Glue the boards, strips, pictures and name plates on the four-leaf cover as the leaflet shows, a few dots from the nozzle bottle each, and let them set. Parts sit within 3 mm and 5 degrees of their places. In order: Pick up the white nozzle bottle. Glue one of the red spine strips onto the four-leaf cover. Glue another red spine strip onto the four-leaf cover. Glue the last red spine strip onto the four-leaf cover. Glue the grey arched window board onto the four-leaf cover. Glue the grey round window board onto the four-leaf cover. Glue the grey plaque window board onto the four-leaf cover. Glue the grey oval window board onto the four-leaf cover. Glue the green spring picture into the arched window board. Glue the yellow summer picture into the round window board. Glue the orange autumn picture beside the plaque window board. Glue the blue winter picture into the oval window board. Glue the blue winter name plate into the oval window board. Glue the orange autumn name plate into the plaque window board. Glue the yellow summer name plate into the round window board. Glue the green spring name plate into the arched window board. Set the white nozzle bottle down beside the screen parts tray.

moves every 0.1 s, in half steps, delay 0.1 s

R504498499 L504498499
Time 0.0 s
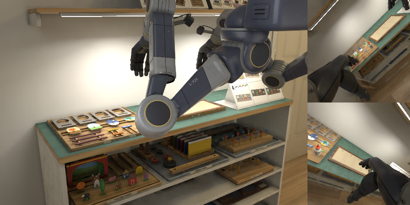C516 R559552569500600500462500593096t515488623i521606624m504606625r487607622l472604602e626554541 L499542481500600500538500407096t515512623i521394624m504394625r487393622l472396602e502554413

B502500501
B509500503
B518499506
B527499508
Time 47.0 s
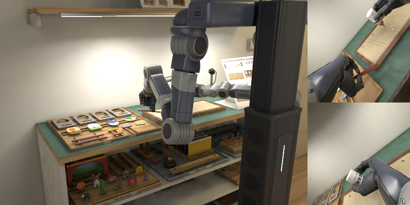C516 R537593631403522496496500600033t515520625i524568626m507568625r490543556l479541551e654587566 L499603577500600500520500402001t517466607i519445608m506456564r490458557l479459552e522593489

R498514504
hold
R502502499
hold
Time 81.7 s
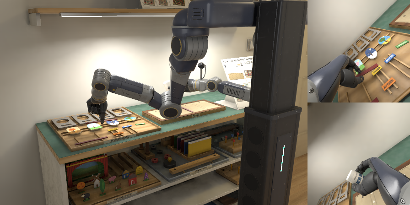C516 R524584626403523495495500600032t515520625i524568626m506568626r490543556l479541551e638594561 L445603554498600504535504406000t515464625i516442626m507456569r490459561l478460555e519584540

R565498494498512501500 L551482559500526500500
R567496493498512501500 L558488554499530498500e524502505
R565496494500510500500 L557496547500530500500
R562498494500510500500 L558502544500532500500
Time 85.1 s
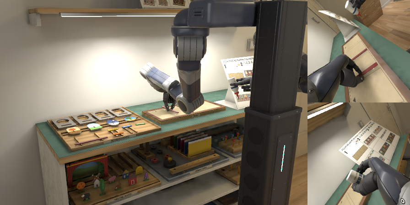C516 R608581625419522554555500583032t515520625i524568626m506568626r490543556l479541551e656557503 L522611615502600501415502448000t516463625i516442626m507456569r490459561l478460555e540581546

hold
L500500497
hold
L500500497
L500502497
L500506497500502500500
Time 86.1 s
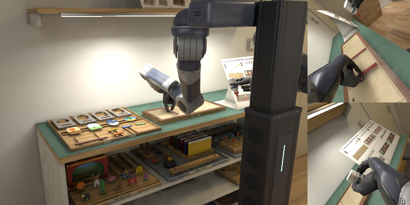C516 R608581625419522554555500583032t515520625i524568626m506568626r490543556l479541551e656557502 L522613615502600501414502449000t516463625i516441626m507456569r490459561l478460555e539582546

L500500497
hold
hold
Lt501496499
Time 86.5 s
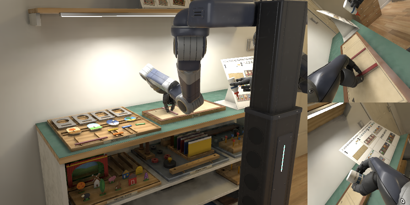C516 R608581625419522554555500583032t515520625i524568626m506568626r490543556l479541551e656557502 L522613615502600501414502449000t515463625i516441626m507456569r490459561l478460555e539582546

Lt500498499i500502499
Lt500501500i500499500
Lt500502500i500498500
Lt500503500i500497500
Rt502510498i499494498m501495498 Lt500505500i499496500
Lt500508500i499494500m500500502r500500502l500500502
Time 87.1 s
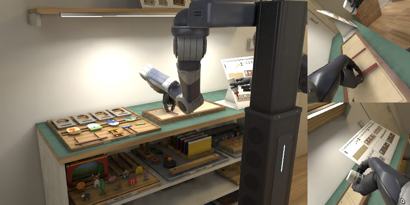C516 R608581625419522554555500583032t515520625i523567626m506568626r490543556l479541551e656557502 L522613615502600501414502449003t515465624i516438626m507456569r490459561l478460555e539582546

Lt500508500i499494499r500501503
Lt500507500m500500502r500501504
Li500500499m500500502l500500502
Li500502500m500500502r500500502
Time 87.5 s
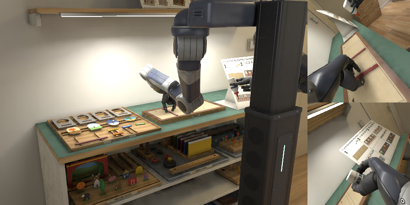C516 R608581625419522554555500583032t515520624i523567625m507567625r490543556l479541551e656557502 L522613615502600501414502449013t515472624i515433625m507456571r490460564l478460557e539582546

hold
Lt500501500m500500502r500500501l501501502
Lt500500501
Lt500499500
hold
Lt500499500
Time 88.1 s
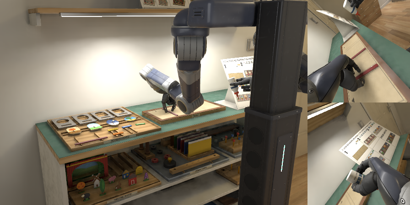C516 R608581625419522554555500583032t515520624i523567625m507567625r490543556l479541551e656557502 L522613615502600501414502449012t515472624i515435625m507456574r491460566l479461560e539582546

Lt500499500
L499496498t500498500
L499492498
L496490495
L490490490
L485496486
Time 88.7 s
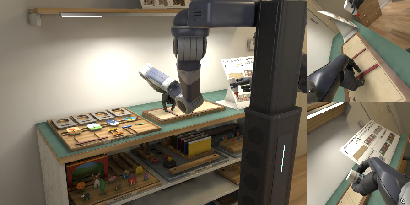C516 R608581625419522554555500583032t515520624i523567625m507567625r490543556l479541551e656557502 L521611615502600501414502449010t515471624i515435625m507456574r491460566l479461560e539581546

L484500489
L488502491
L494504495
L498504497
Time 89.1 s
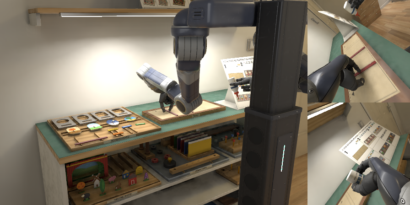C516 R608581625419522554555500583032t515520624i523567625m507567625r490543556l479541551e656557502 L519612613502600501414502449010t515471624i515435625m507456574r491460566l479461560e538582546

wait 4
L500502497i500501500
hold
hold
Li500501501
hold
hold
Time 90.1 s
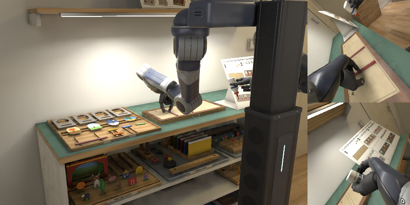C516 R608581625419522554555500583032t515520624i523567625m507567625r490543556l479541551e656557502 L519612613502600501414502449009t515471624i515437626m507456574r491460566l479461560e538582546

L500502497
Li500499500
hold
Li500499499
hold
R499498498 L500496497t500498500i500501500
R493498498500498500500 L499480496i500501500
R484498499500494500500 L492464493500494500500
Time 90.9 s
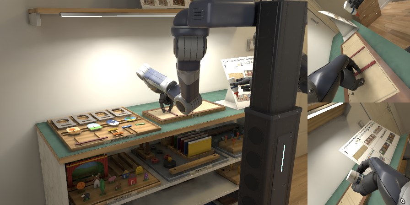C516 R607581625419522554555500583032t515520624i523567625m507567625r490543556l479541551e656557503 L519611613502600501414502449009t515470624i515437625m507456574r491460566l479461560e538582546

R478500501500492500500 L474460482500484500500
R477502502501492502500 L456468471500474500500
R474500502500492500500 L447480465500468500500
R470500503500492500500 L444488462500468500500
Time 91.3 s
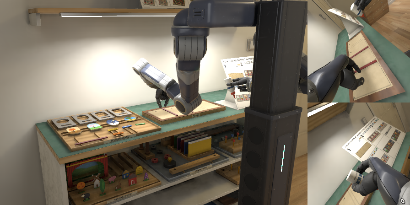C516 R602581626415522548549500587032t515520624i523567625m507567625r490543556l479541551e659560507 L510604608501600501424502435007t515469624i515437625m507456574r491460566l479461560e537583545

R471500504500490500500 L444492462500468500500
R472502503500490500500 L444494462500466500500e498506491
R472502503500492500500t501510499i500495499m499496499 L444492462500466500500
R471502504500492500500 L444492462500466500500
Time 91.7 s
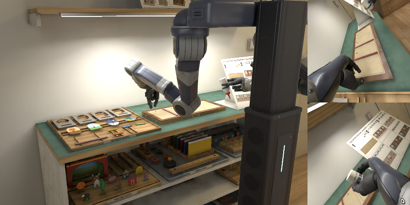C516 R595582627412522542543500590032t515520624i523567625m507567625r490543556l479541551e663564513 L498602600501600502443502418007t515469624i515437625m507456574r491460566l479461560e536584542

R471500504500490500500 L441492461498466501500
R471500504500490500500 L443492460498466501500
R470500503500490500500 L444494454500466500500
R472500503500492500500 L444498447500466500500
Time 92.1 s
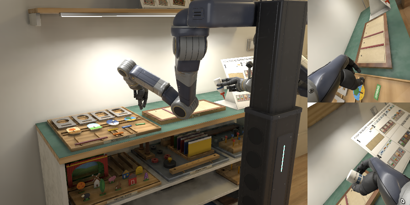C516 R589582628409522536537500593032t515520625i524567625m506568625r490543556l479541551e666566518 L487601592501600502464502407007t515469624i515437625m507456574r491460566l479461560e534585541

R472500503500492500500 L445500439500468500500e491506492
R470500503502490499500 L446502433500470500500
R471502504500490500500 L446502430498470501500
R472502503500492500500 L446502430498468501500
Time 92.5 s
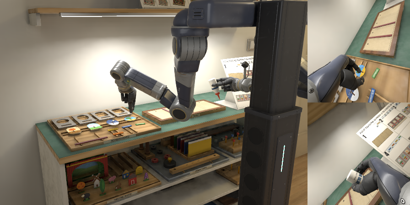C516 R582583629407522530530500595032t515520625i524567625m506568625r490543556l479541551e668570526 L474601579501600502487502401007t515469624i515437625m507456574r491460566l479461560e531587539

R472500503500492500500 L447502432500468500500
R472500503500492500500 L447504432500470500500e484498499
R471502504500490500500e511510544 L447502432500470500500
R471502504500490500500 L446500433500468500500
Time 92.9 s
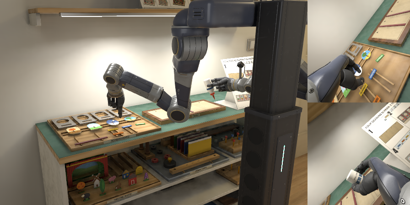C516 R575583630405522522523500597032t515520625i524567625m506568625r490543556l479541551e671573537 L461602562500600502514502401007t515469624i515437625m507456574r491460566l479461560e527587537

R472504503500492500500 L447502435498468501500
R475508503500494500500 L448502434498470501500
R477512502501494502500 L449502431500470500500
R477516502501494502500 L449504431501470502500e468490507
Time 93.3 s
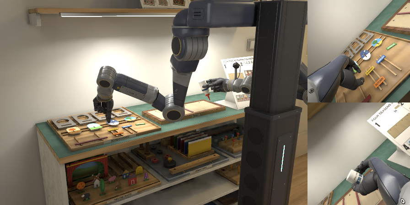C516 R569585631404522517517500599032t515520625i524567625m506568625r490543556l479541551e670576544 L449602548500600502537502407007t515469624i515437625m507456574r491460566l479461560e520586537

R482520503502496499500 L449510431498472501500
R485522504500496500500 L456518433498478501500
R488520501 L467526442498488501500
R492518499500498500500 L479532451500496500500
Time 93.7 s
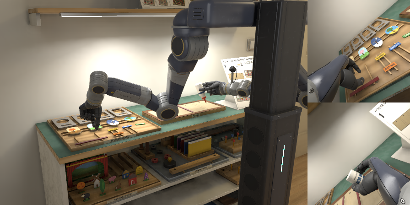C516 R565590632403522514514500599032t515520625i524567625m506568625r490543556l479541551e668578546 L439605535499600502552502414007t515469624i515437625m507456574r491460566l479461560e514585537

R494514499 L485526464
R497508500 L492518476
R500504500
L500500497
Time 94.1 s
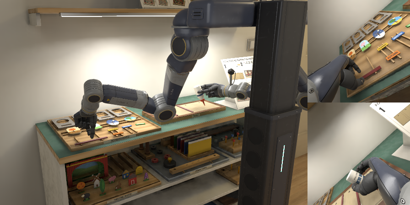C516 R564592632403522513514500599032t515520625i524567625m506568625r490543556l479541551e666580546 L436611528500600502552502415007t515469624i515437625m507456574r491460566l479461560e511585534

L502498499
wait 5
L503498500
hold
hold
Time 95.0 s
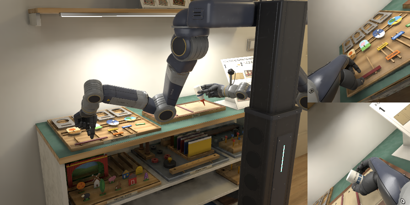C516 R564592632403522513514500599032t515520625i524567625m506568625r490543556l479541551e666580546 L437611529499600502552502415007t515469624i515437625m507456574r491460566l479461560e511585534

L503502498
Rt500510498 L503506498
L503510498
L506514498
